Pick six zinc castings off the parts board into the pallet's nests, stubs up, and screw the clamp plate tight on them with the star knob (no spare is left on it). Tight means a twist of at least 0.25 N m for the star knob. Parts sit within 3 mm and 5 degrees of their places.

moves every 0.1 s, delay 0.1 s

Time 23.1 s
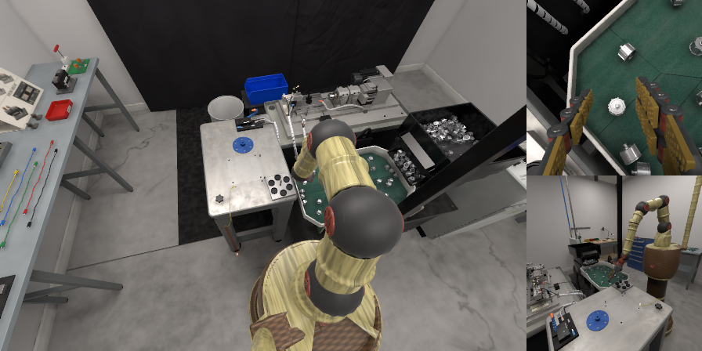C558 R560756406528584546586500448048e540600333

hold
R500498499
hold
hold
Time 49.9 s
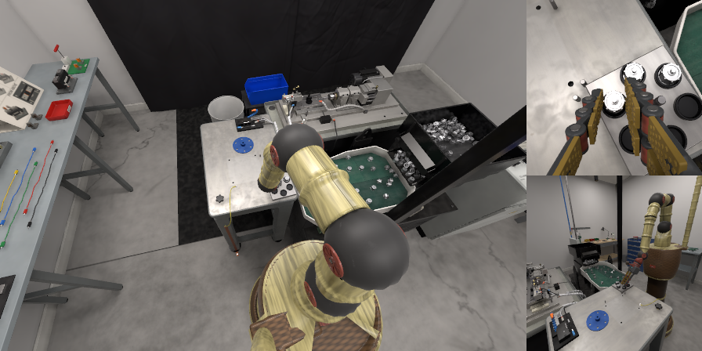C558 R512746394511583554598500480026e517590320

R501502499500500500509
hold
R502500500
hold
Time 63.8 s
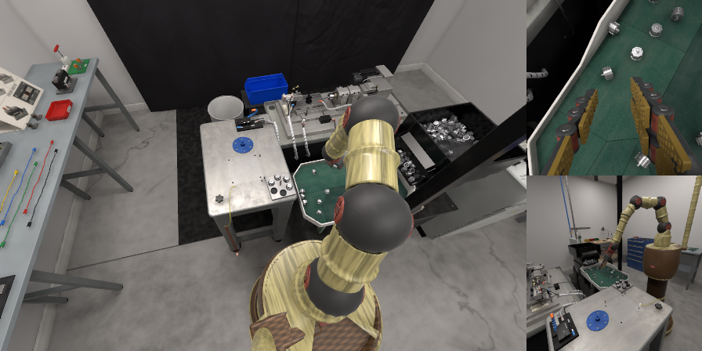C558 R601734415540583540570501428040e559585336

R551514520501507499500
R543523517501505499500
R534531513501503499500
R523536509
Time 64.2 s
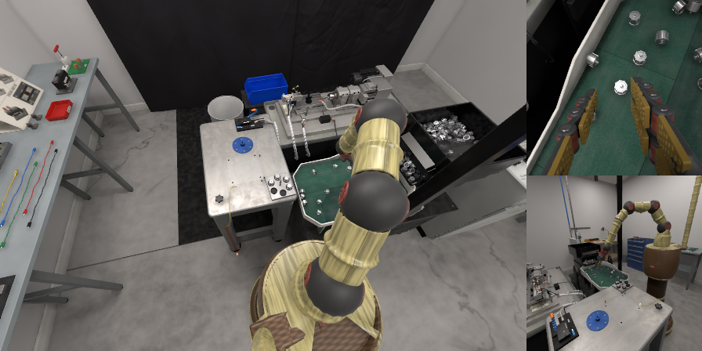C558 R621741423544583536563500422040e570595344

R516537506501501499500
R509530503
R506520501
R502509499
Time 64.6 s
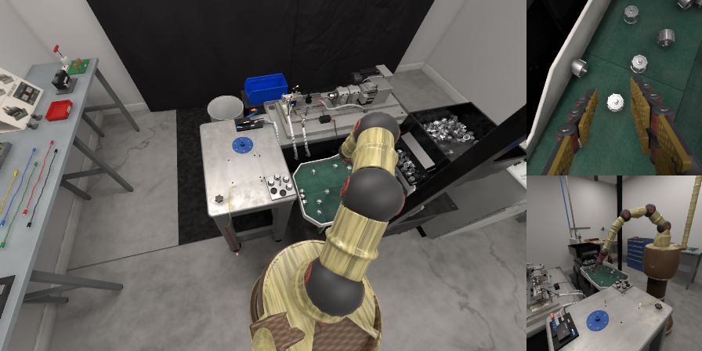C558 R629755426545582535562500421040e575610348

R500502498
hold
hold
hold
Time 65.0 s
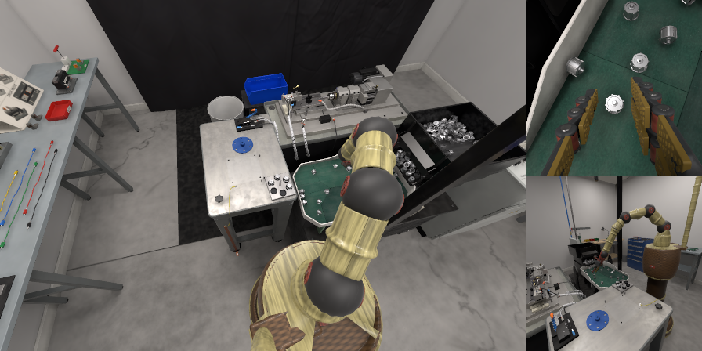C558 R630758427545582536562500421040e575612349

hold
hold
R499497497
hold
hold
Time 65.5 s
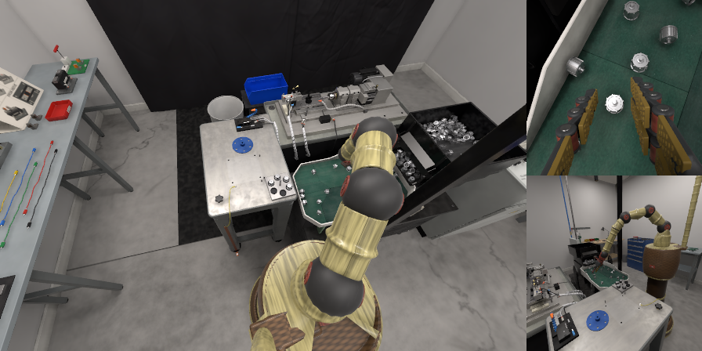C558 R629758426545582536562500421040e575612349

R499499498
hold
hold
R500502500
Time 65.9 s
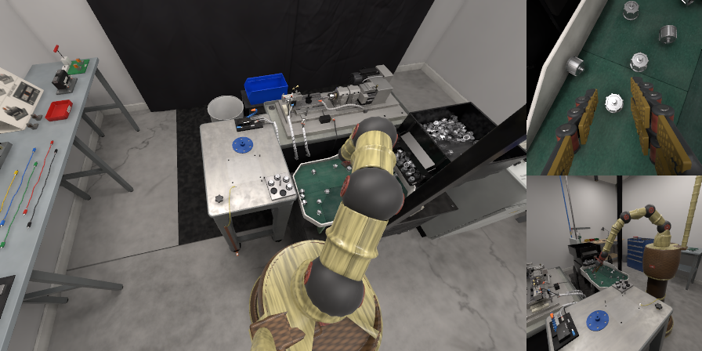C558 R629758426545582536562500421040e575612349

R501507501
R501514500
R501516500
R499514499
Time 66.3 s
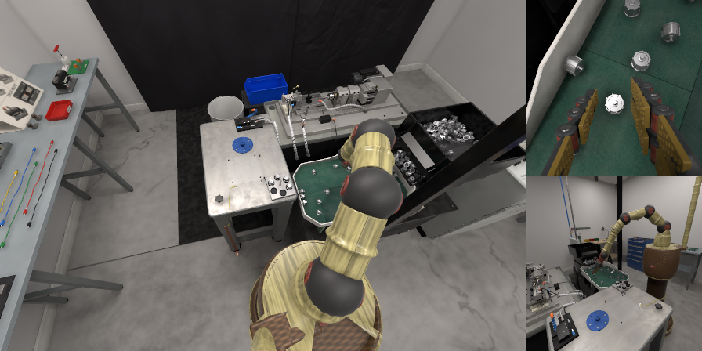C558 R630761427545582536562500421040e576616350

R499508499
hold
R499499498
hold
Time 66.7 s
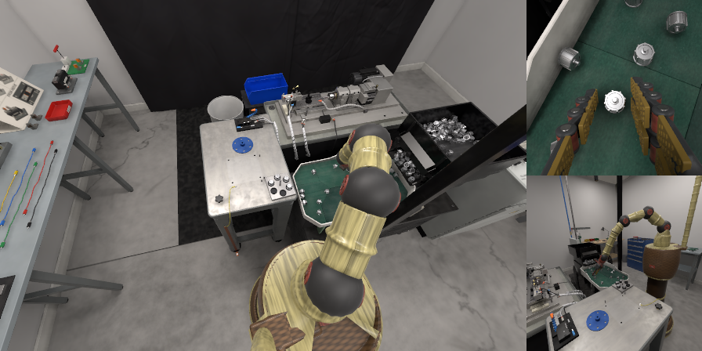C558 R630766427545582536562500421040e576620350

R500498499500500500460
hold
R500499498
R499499498
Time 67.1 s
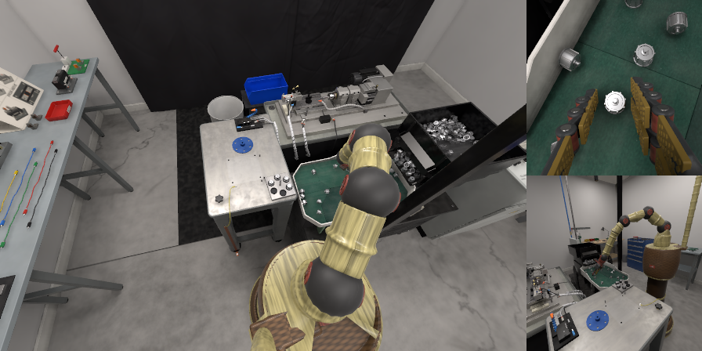C558 R630766427545582536562500421040e576620350

hold
hold
hold
hold
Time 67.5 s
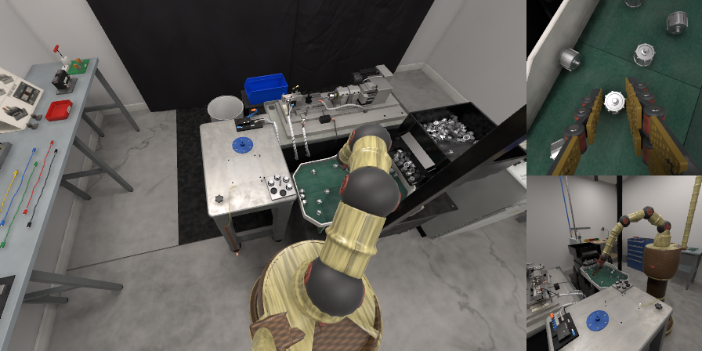C558 R630766427545582536562500421027e576620350

hold
hold
hold
hold
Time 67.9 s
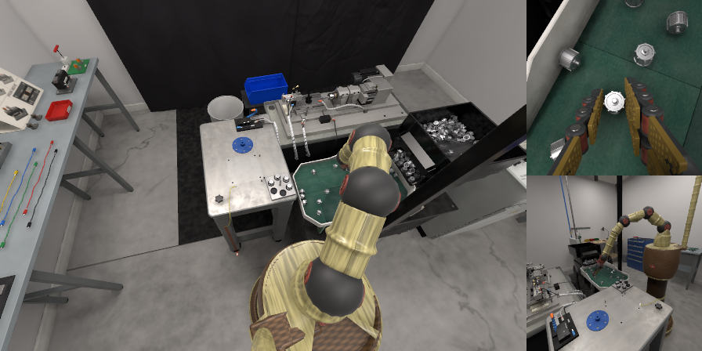C558 R630766427545582536562500421026e576620350

R499492498
R498484497
R497470497
R496458496
R493448496
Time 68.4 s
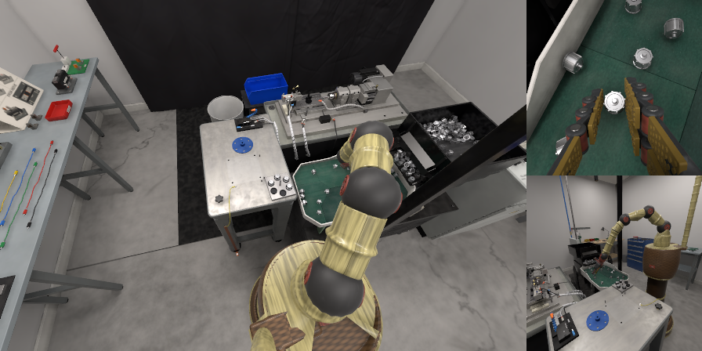C558 R629761427545582536562500421026e575615349

R488446493500499500500
R476451488499498500500
R466459484499497500500
R455473481499495500500
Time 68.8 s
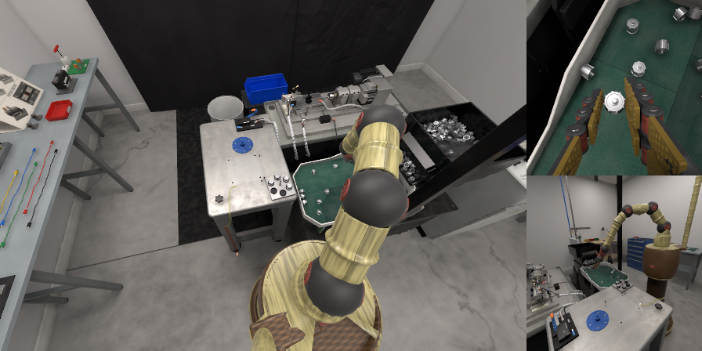C558 R624741425544582537563501422026e571597344

R450484479500494500500
R447492477500493500500
R447494477500493500500
R447496477499492500500
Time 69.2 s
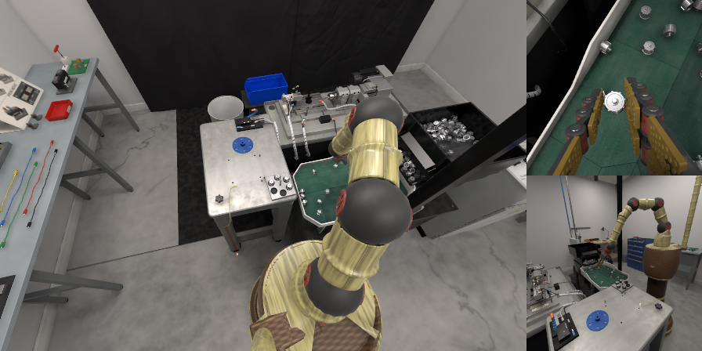C558 R606733418542582540569500428026e561587337

R447496477500492501500
R446496477500492501500e474491486
R446495477500491501500e475491486
R446495477500491500500
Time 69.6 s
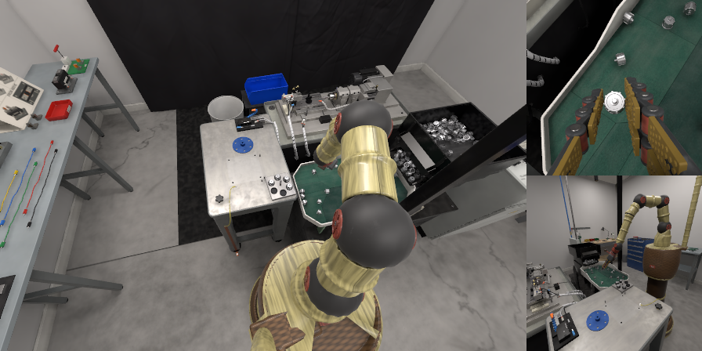C558 R584732409537582544576500436026e550583329

R447496476499490500500
R447495477500490500500
R447495478500489501500
R447496478500489501500
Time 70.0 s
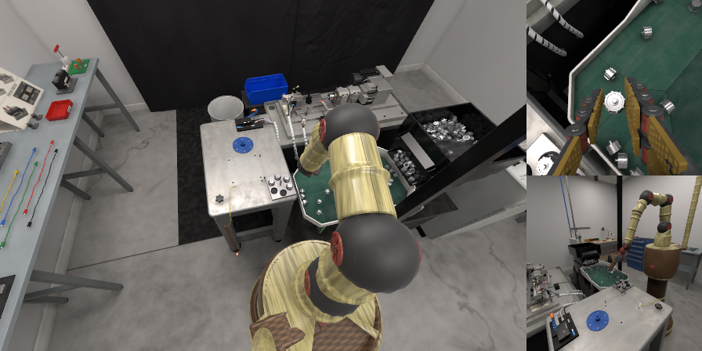C558 R563731401532581549584499446026e540579322

R447495478499489501500
R447495478499488501500
R447496478500487501500
R447497478500487501500
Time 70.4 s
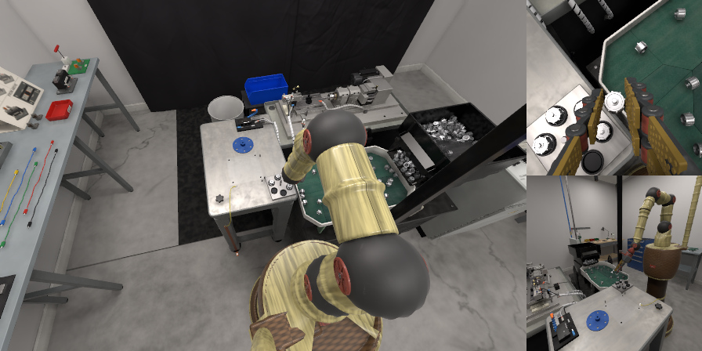C558 R542729393524582553592499460026e531576314

R448499478500488500500
R454506481500489501500
R463515484500492501500
R477517490499495501500
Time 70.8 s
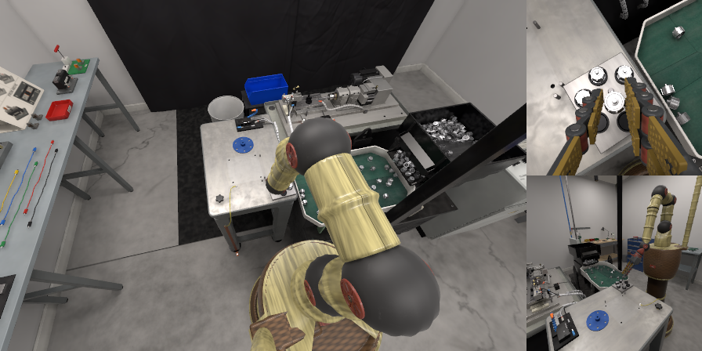C558 R521730385515581556597499475026e523576309

R488514495
R497506499500499501500
R500502498
hold
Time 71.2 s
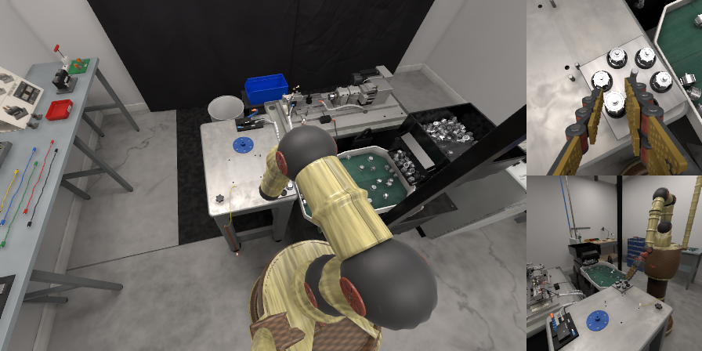C558 R515736382512582556598499479026e520580309

R501498499
hold
hold
hold
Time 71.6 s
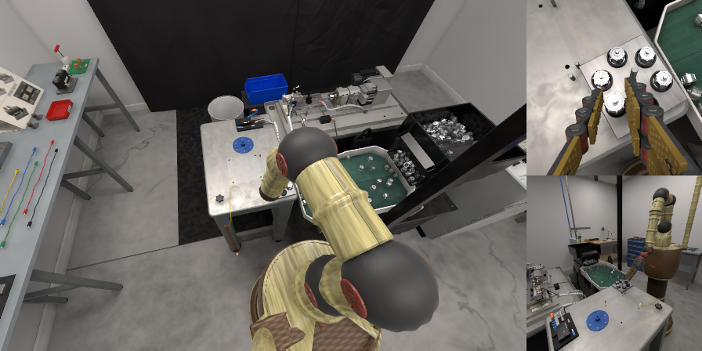C558 R514736382512582556598500479026e520581309

R503499501
hold
hold
hold
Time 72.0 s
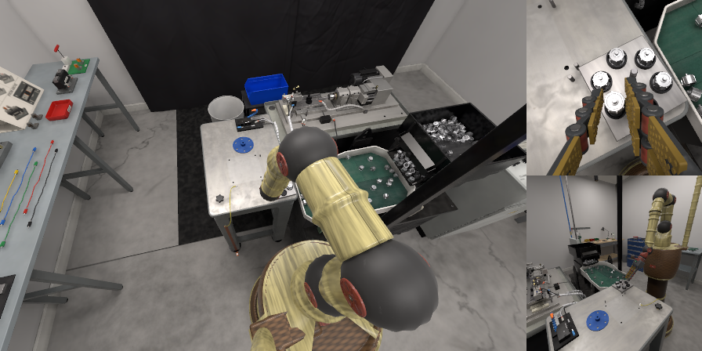C558 R515736383512582556598500479026e520581309

R501503499
R501508500
R502516500
R502520500
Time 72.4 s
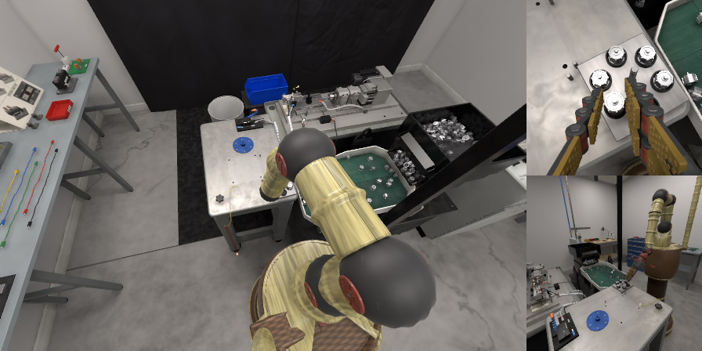C558 R515738383512582556598500479026e519582310

R502518499
R501511499
R501506499e497508508
R501505498500500500510
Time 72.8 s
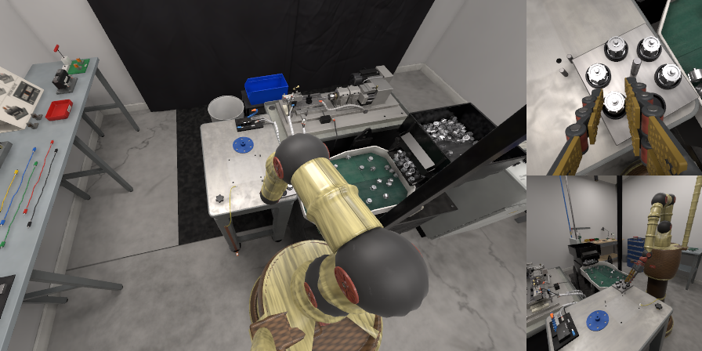C558 R515746383512582556598500479026e518589313

R501503500500500500509
hold
hold
hold
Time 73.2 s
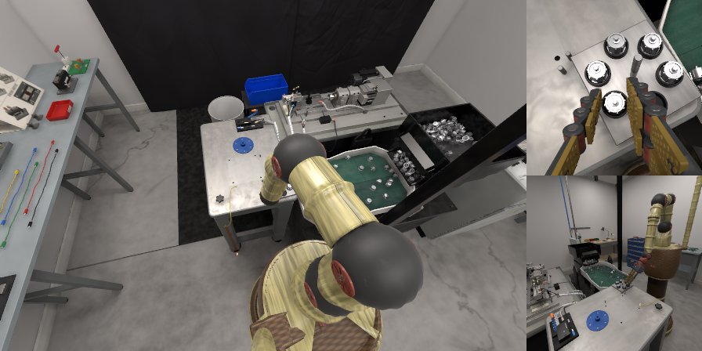C558 R515747383512582556598499479033e518591314

hold
hold
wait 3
R501498498
hold
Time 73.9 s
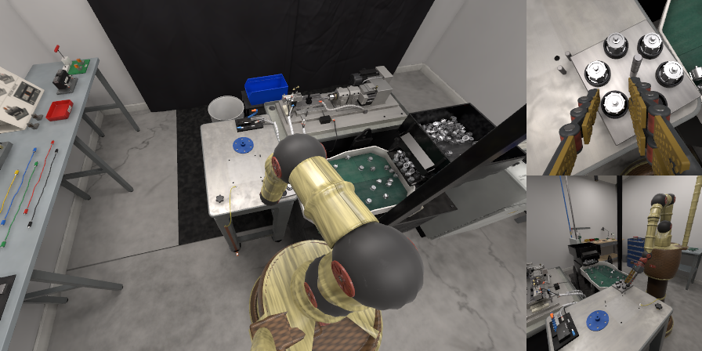C558 R515747383512582556598499479035e518591314

hold
hold
R501493500
R501485499
R501470499
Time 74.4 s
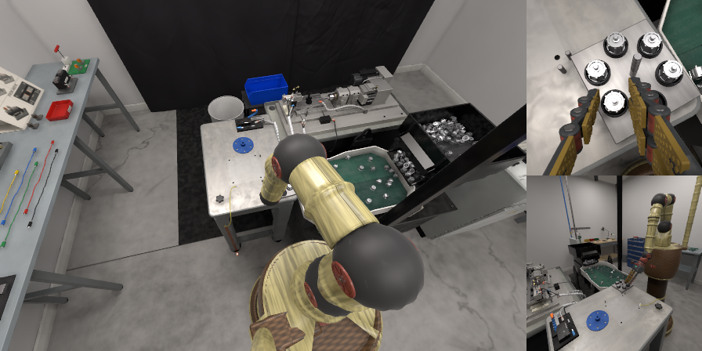C558 R515747382512582556598499479035e518590313

R504460499500500500505
R514455504500503500500
R527461508500506500500
R541477515500510500500
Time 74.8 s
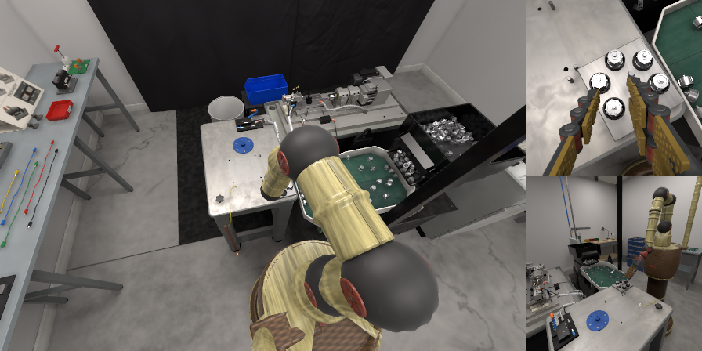C558 R517733383513582556598500478035e521578309

R550493519500512500500
R556503519500513500500
R556503519500513500500
R556503518500513499500
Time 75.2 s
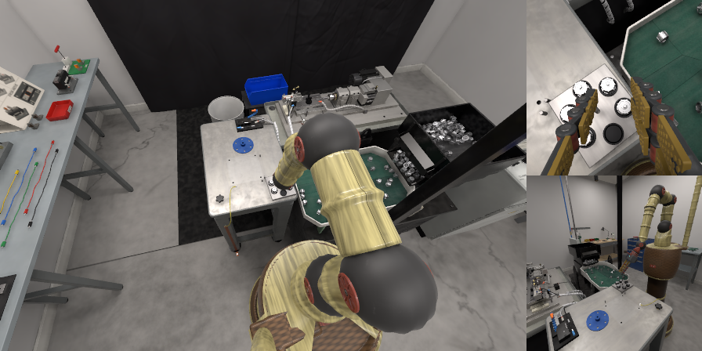C558 R534728390520582554593501464040e529575311

R556503519500512499500
R556503519501512499500
R556503518501512499500
R555503518501511499500
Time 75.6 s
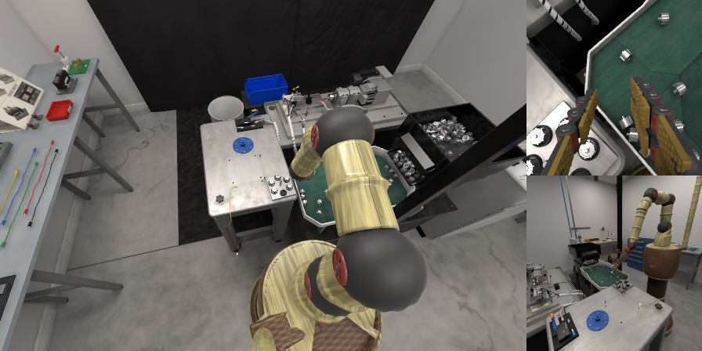C558 R556730397529582549586500449040e537577318

R555503518500510499500
R555503519500510499500
R555503518500510499500
R555503518501509499500
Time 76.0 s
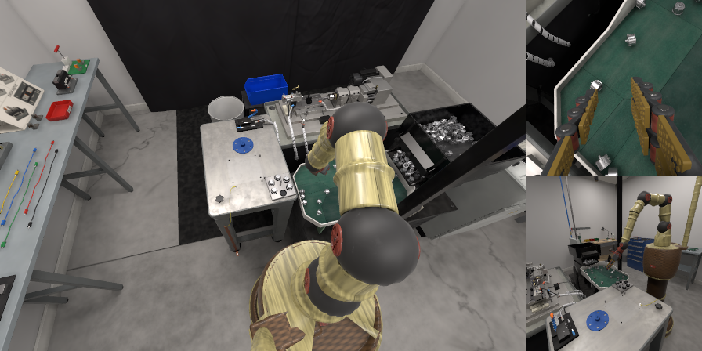C558 R578732405536582545578500438040e547581326

R555503518501509499500
R554503518501509499500
R554503518500508499500
R554502519500507499500
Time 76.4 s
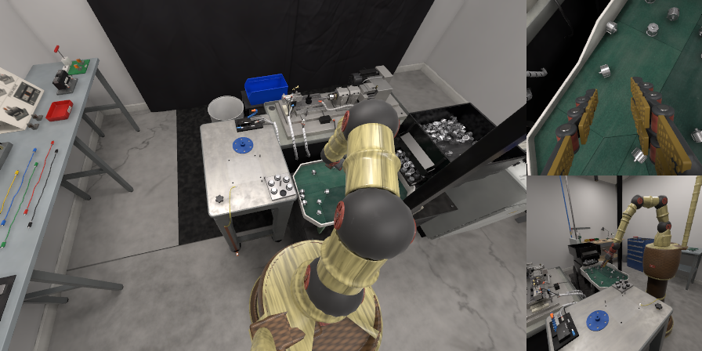C558 R600734412541582540570500428040e558586333

R554502518501507499500
R553502518501507499500
R553504517501507499500
R551508518501506499500
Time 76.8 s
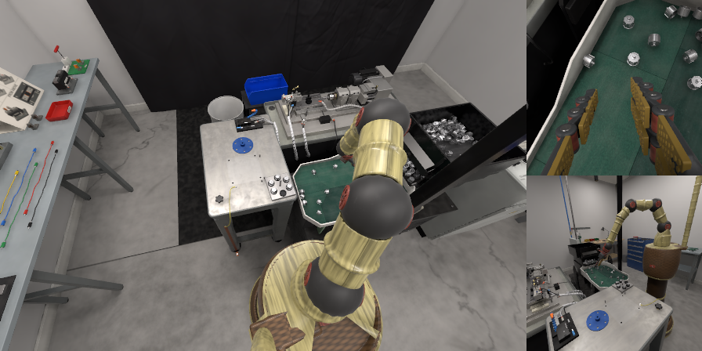C558 R622736420545582536563500422040e569591340

R548515516500505500500
R540523513500504500500
R531530510
R521536506501501499500
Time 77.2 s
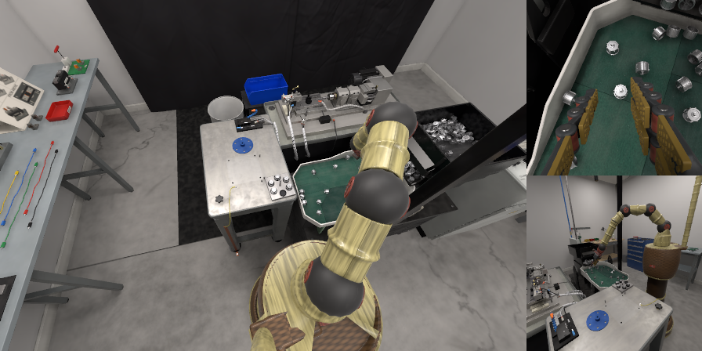C558 R641742426547582532556500417040e580600347

R514535504
R508528502
R504518501
R502508499
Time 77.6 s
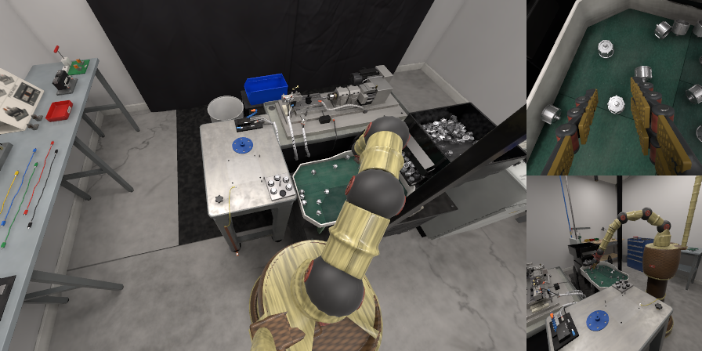C558 R648756429548582532555500417040e585615350

hold
hold
hold
R499498499
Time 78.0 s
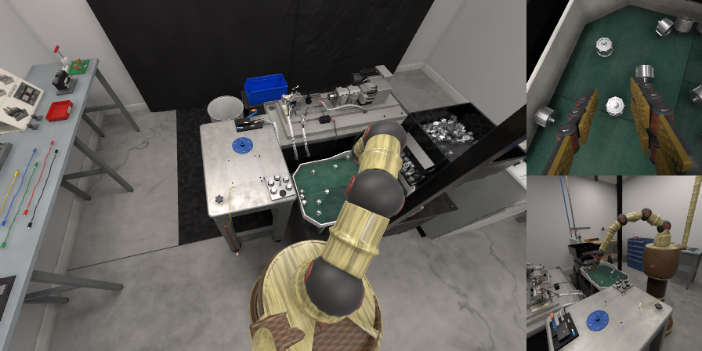C558 R649759429548581532556500417040e585618350

R499500499
R499505498
R499510497
R499515497
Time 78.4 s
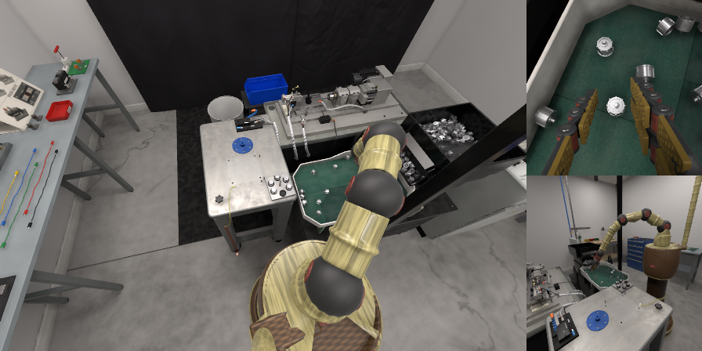C558 R649760429548581532556500417040e585619351

R500514498
R499511498
R499505499
hold
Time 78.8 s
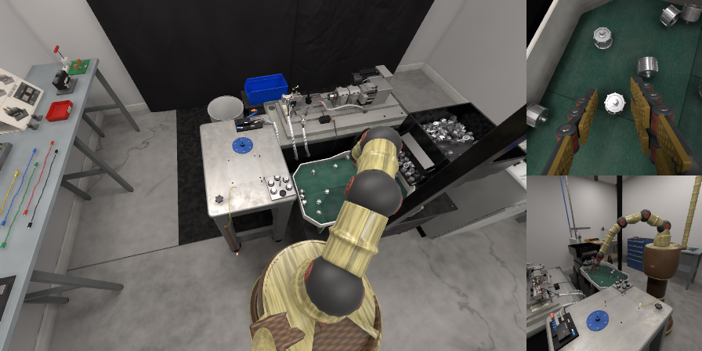C558 R649766429548581532556500417040e585624351

hold
hold
R500498498500500500460
hold
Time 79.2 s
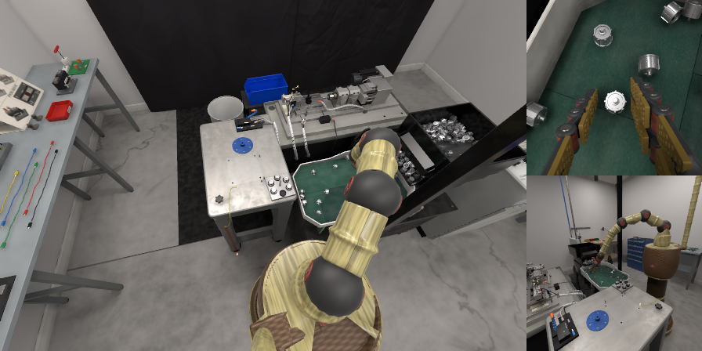C558 R649767429548581532556500417040e585625351

hold
R499498498
hold
hold
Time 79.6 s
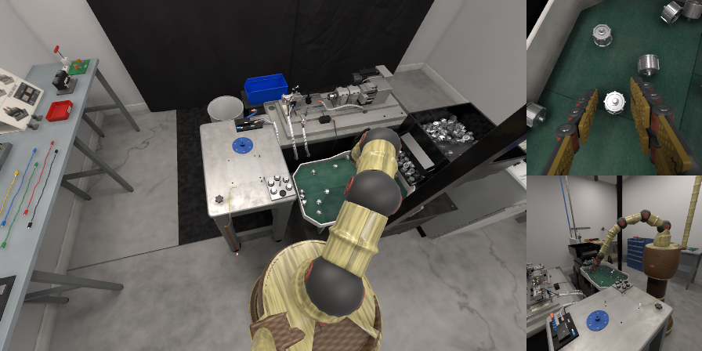C558 R649767429548582532556500417039e586625351

hold
hold
hold
hold
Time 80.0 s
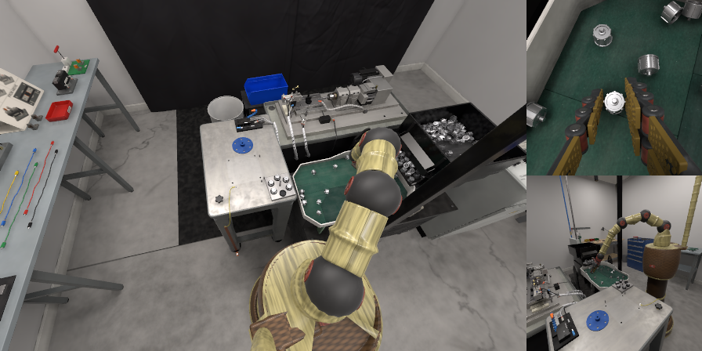C558 R649767429548582532556500417027e586625351

hold
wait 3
R498497497
R497497497
hold
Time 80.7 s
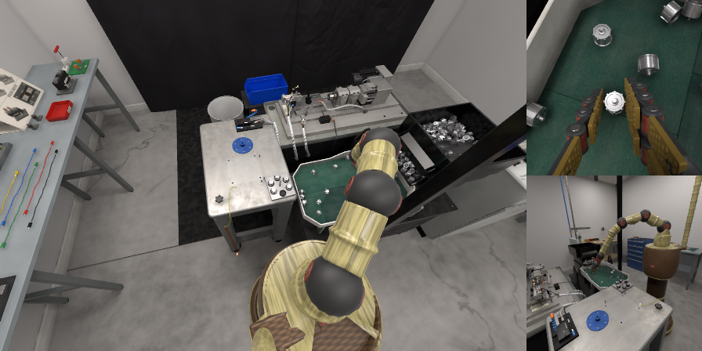C558 R649767429548582532556500417026e585625351

hold
hold
R499492498
R498483497
R497467497
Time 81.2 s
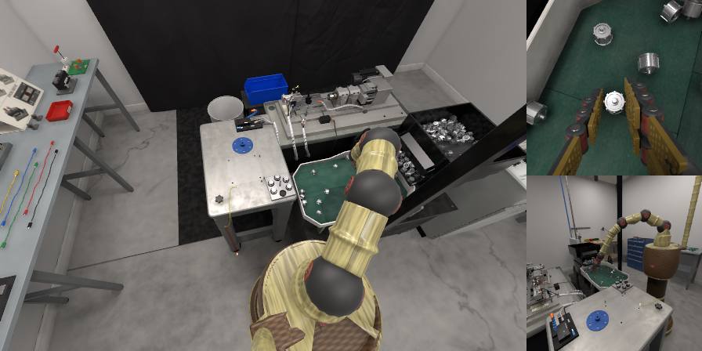C558 R648766429548582532556500417026e585624351

R495455495
R490445494
R483444491500500500500
R471451486
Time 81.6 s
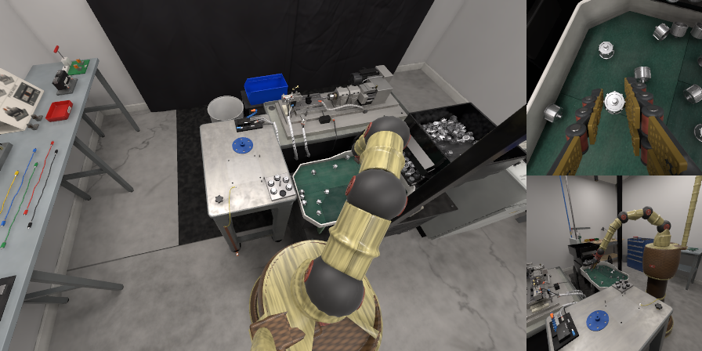C558 R646751428548581533556500417026e583610348

R460462481
R451477477499501500500
R446487477
R444495475
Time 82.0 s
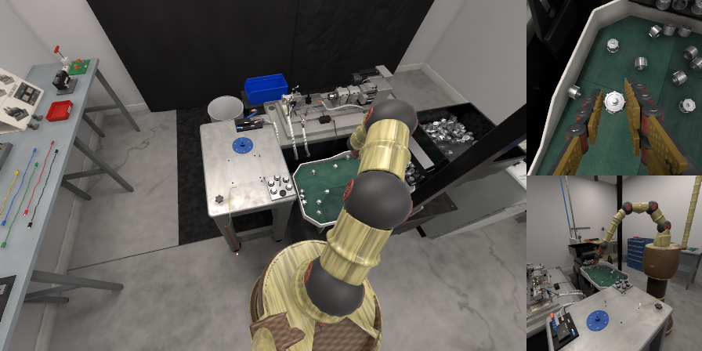C558 R632735422549581533556501417026e574593343

R444496475
R444496474500499501500
R444496474500498501500
R444496474499498500500
